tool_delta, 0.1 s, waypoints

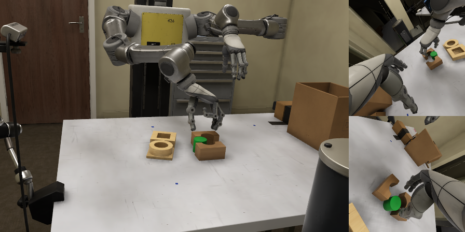R 121 361 992, 7 97 -25, 96 0 27, 59, tips 12 13 134, 25 89 135, 7 89 135, -11 43 71. L 227 217 1216, 0 100 0, -28 0 96, 104, tips 9 10 133, 25 -112 135, 6 -113 135, -11 -113 131. Camera 453, 2 32 95, 100 -6 0

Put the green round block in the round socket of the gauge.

R502500510500500500501t500500500i500501500m500500500r500500500
